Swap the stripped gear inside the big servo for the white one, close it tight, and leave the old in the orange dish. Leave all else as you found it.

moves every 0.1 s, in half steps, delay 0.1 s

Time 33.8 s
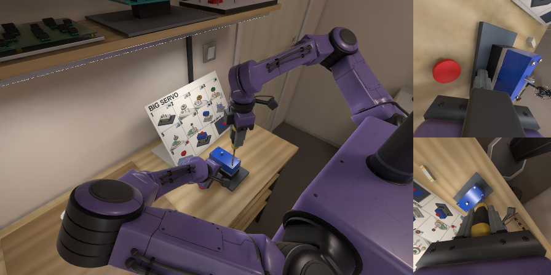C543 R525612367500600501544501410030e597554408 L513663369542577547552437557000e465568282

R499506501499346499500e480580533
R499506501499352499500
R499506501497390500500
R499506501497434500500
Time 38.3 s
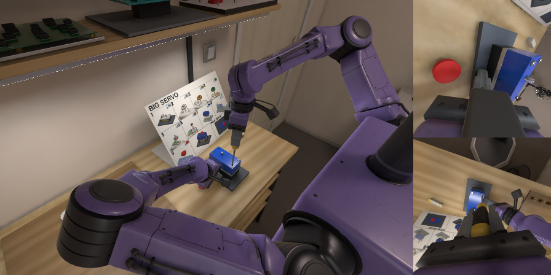C543 R525612366500600501491501400030e599546403 L513663369542577547552437558000e465568282

R499506501499338499500
R499506501499338499500e481580543
R499506501499338499500
R499506501499336499500e478582532
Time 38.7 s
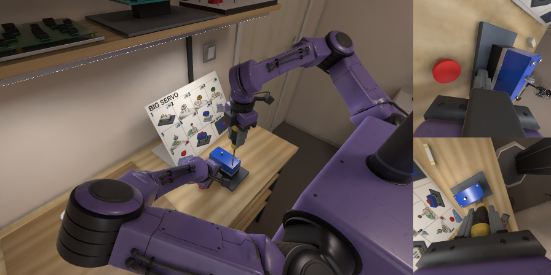C543 R525612366500600501569501428030e596557410 L513663369542577547552437558000e465568282

R499506501499336499500
R499506501499338499500e477584525
R499506501499338499500
R499506501499338499500e475584515
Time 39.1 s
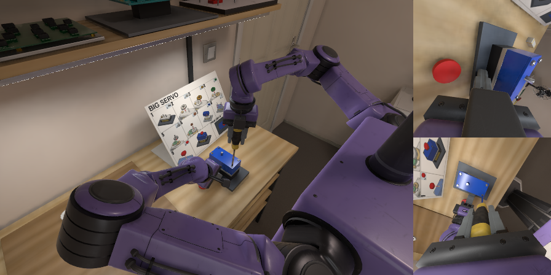C543 R525612366500600501600500505030e593568413 L513663369542577547552437557000e465568282

R499506501499338499500
R500506500499338499500e473586505
R500506500499338499500
R500506500499338499500
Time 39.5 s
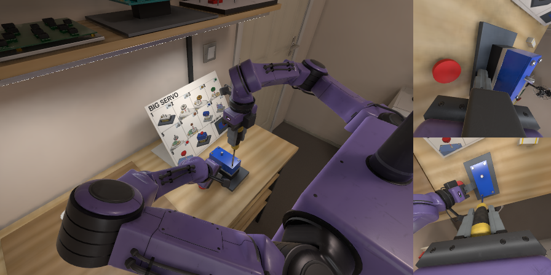C543 R524612366500600501561499579030e589580414 L513663369542577547552436557000e465568282

R500506500499336499500e486550497
R501506501497336500500e491530497
R501506501497336500500e501512501
R500506503499338499500e501506501
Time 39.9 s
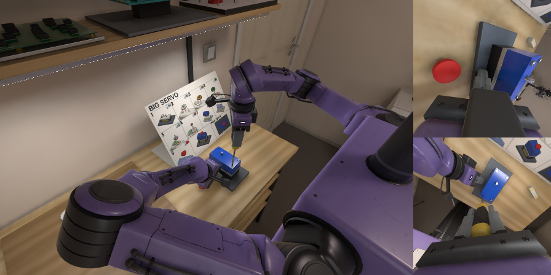C543 R525612366500600501480499598030e588585414 L513663369542577547552437557000e465568282

R499506501499338499500e501506501
R499506501499338499500
R500506503499346499500
R500506503499386499500
